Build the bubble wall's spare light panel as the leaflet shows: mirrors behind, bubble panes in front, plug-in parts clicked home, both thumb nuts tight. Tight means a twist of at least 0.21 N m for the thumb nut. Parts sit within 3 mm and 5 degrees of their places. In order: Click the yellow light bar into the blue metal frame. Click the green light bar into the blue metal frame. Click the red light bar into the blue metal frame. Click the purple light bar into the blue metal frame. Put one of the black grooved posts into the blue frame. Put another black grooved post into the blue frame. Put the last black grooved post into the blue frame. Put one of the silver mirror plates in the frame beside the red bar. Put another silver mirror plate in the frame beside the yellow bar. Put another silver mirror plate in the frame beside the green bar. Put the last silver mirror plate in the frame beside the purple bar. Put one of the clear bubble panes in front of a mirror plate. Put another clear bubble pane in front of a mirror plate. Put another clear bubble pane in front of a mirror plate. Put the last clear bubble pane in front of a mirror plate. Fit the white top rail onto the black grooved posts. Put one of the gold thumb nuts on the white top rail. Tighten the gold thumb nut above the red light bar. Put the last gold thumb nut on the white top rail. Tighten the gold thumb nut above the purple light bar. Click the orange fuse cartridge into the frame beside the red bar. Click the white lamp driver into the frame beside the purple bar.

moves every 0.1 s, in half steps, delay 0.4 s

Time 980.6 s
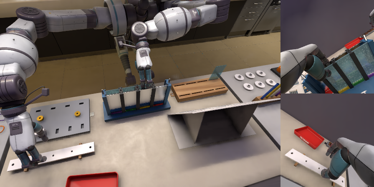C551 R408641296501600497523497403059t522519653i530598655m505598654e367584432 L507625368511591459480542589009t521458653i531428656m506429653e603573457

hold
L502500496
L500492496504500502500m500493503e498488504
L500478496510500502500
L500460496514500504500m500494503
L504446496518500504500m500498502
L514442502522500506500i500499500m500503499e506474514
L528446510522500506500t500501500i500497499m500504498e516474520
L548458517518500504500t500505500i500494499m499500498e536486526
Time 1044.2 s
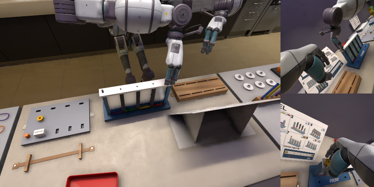C551 R539616372499600497487497401039t521529653i529588654m506588655e425559408 L587605414483589458533545583031t521468653i530417655m506416655e666592553

R496502502502416496500e434554505
R496498500502418496500e450550503
R496500498502420496500e466552498
R498502498502422496500e484550492
R496500496502424498500e500546486
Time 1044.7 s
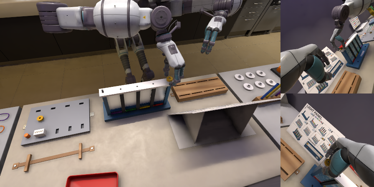C551 R538617373500600497552498414039t521528653i529588654m506588655e409569409 L587605414483589458533545583031t521468653i530417655m506416655e666592553

R496502496502424498500e516546480
R498498498502422498500e530542476
R498500498502418500500e548540471
R498500498502416500500e562532469
R500502498502414502500e576524469
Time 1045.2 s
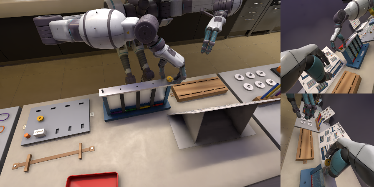C551 R537617373502600498596498472039t521528653i529588654m506588655e402581408 L587605414483589458533545583031t521468653i530417655m506416655e666592553

R500502498502420502500e582516471
R502500498504430502500e580510477
R502498498502446502500e566504483
R502500500502462502500
R500500500500476502500
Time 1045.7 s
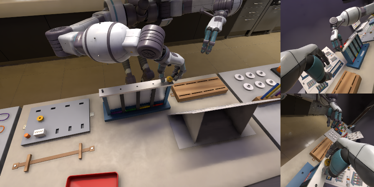C551 R536617372503600500584497554039t521528653i529588654m506588655e419591399 L587605414484589458534545583031t521468653i530417655m506416655e666592552

R500498500500486502500
hold
hold
hold
Rt500504500i500498500m500496500
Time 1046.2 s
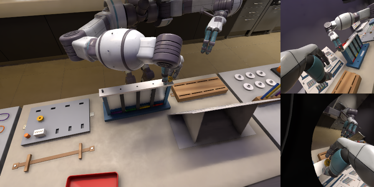C551 R536616372503600502559496581039t521528653i529588654m506588655e429592397 L587605414483589458533545583031t521468653i530417655m506416655e666592553

Rt500505500i500496500m500495500
Rt500505500m500495500
Rt500504500i500496500m500495500
Rt500504500i500496500m500495500
Rt500504500i500496500m500495500
Rt500499500i500496500m500495500
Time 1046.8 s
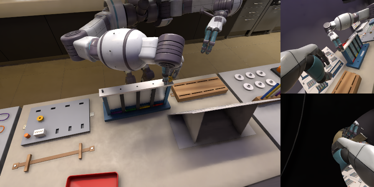C551 R536616372502600503557497582032t521532653i529585654m506584655e431592396 L587605414483589458533545583031t521468653i530417655m506416655e666592553

Ri500496501m500499500
Ri500496500m500500499
Ri500494500
Rt500505499i500497499m500497499
Rt501511498i500494498m500495499
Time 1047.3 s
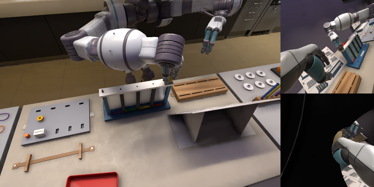C551 R536616372502600503557497582024t521534654i529579654m506578655e430592396 L587605414483589458533545583031t521468653i530417655m506416655e666592553

Rt501516496i500491496m500494498
R500502500500504500500t501514496i500491497
R502502500500514500500t500511497i500493498
R502500500500528500500
R502500500500542500500m501495499
R500500502500554500500
R500500502500562500500e434494519
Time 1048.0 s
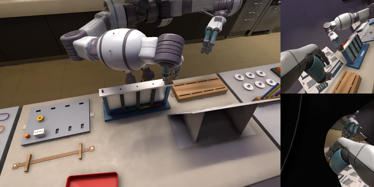C551 R536616372502600502559497581020t522536653i530576654m505577654e430592397 L587605414483589458534545583031t521468653i530417655m506416655e666592553

R502500502500566498500t501513497i499493498m500494498e434494521
R502500502500568498500t502515496i499492497e434486525
R502500502498570498500t502516496i500491497m500493497e440476527
R500500502498570498500i500491497e448472527
R500500502498568498500e458470525
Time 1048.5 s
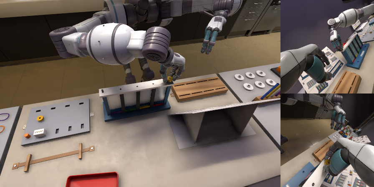C551 R537616373502600502592498540020t521535653i530575654m506577655e414589401 L587605414483589458533545583031t521468653i530417655m506416655e666592553

R502500502500568498500e468464524
R500500502500568498500e480460520
R500500502498568500500e492460516
R502500502498570500500e506458512
R502500502498570500500e518458506
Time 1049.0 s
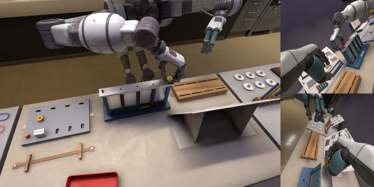C551 R538616373503600500597498476019t521536653i530575654m505578655e403581407 L587605414483589458533545583031t521468653i530417655m506416655e666592553

R502500502498570500500e530456502
R502500502498570502500e542454499
R502500502500568502500e554456497
R502500502500568502500e562456497
R500500500498570502500m501490496e570458495
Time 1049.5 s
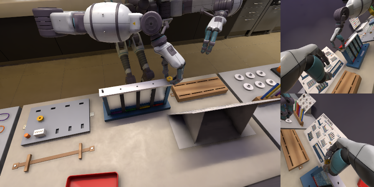C551 R538616373503600498568497426019t521537653i530575654m505578655e403572410 L587605414483589458533545583031t521468653i530417655m506416655e666592553

R502502500498570504500e578458495
R502502502500564504500e576464495
R500502502500556504500e568474497
R500500502500546504500e556480497
R502500502500532504500e542490497
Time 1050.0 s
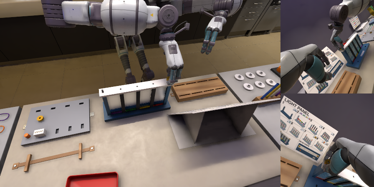C551 R539616372502600497509497400019t522538653i530575654m505579655e417561409 L587605414483589458533545583031t521468653i530417655m506416655e666592552

R500500504500520502500e528498496
R500500504500510502500e514504496
R500502504500504502500
hold
hold
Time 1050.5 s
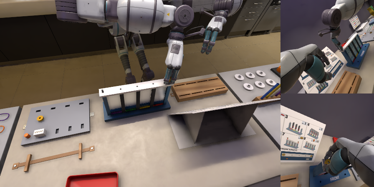C551 R539616371500600497467497406019t523538653i530575654m505578655e433556408 L587605414483589458534545583031t521468653i530417655m506416655e666592552

hold
Rt500507499i500496499m500495499
Rt500501500i500500501m500499500
Rt500499500i500501500m500501500
hold
R500502502t500499499i500500499m500500499
Rt500498500i500500499m500501500
Rt500494500i500505500m500505500
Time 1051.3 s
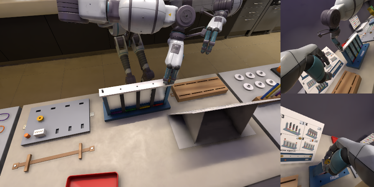C551 R539616371499600497465497406021t523537653i531577655m505580655e434556408 L587605414483589458533545583031t521468653i530417655m506416655e666592553

Rt499492500i499511500m501509499
Rt499494500i499512500m501506499
Ri499505500
hold
hold
R500500500500492500500
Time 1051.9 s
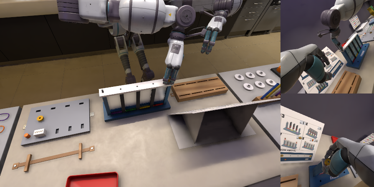C551 R538617372499600497465497406033t522531653i530583654m505586655e434556408 L587605414483589458533545583031t521468653i530417655m506416655e666592553

R500500500500480500500
R498500500500460500500
R498500500500440500500e432528501
R496500502500422498500e414542503
R496502502502410498500e404550505
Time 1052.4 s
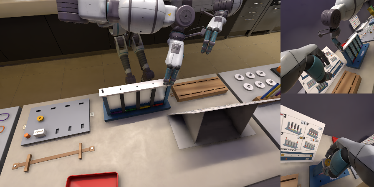C551 R539617372499600497469497405040t522528653i530588654m506588654e433556408 L587605414483589458533545583031t521468653i530417655m506416655e666592553

R496500502502408498500e410556507
R496500502500412498500e424556507
R496502502502414496500e438556505
R498498500502418496500e456550501
R496500500502422496500e472550496
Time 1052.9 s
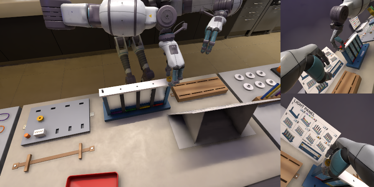C551 R538617372500600497535497406040t522528653i529588654m506588654e416564409 L587605414483589458534545583031t521468653i530417655m506416655e666592553

R496500500502424498500e488548490
R496500498502426498500e504546484
R498502498502424498500e520544478
R498502498502420500500e536540474
R498502498504418500500e552538471
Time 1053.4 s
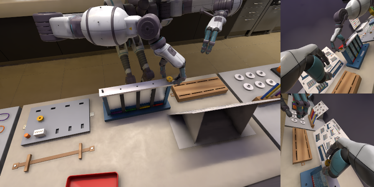C551 R538617373502600498590497457040t522528653i529588654m506588654e402577409 L587605414483589458533545583031t521468653i530417655m506416655e666592553

R498502498504412502500e570534467
R500500496502406502500e588524467
R502500498502412502500e592514471
R502502498502426502500e586510477
R502500498502444502500
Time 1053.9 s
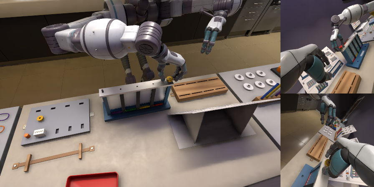C551 R537617373503600500595497530039t522528653i529588654m506588654e409588403 L587605414484589458533545583031t521468653i530417655m506416655e666593552

R500502500502460504500t500501500
R500500500500476502500t500504500i500497500m500497500
R500500500500488502500i500496500m500496500
Ri500496500
Rt499503500i500496500m500496500
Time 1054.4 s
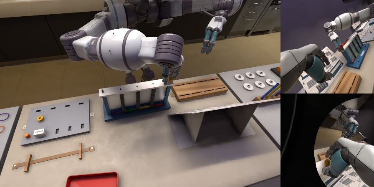C551 R537617372503600502553497585039t522528653i529588654m506588654e432592396 L587605414483589458533545583031t521468653i530417655m506416655e666592552

Ri500496500m500496500
Rt500498500i500496500m500496500
Ri500496500m500496500
Ri500496500m500496500
Ri500496500m500496500
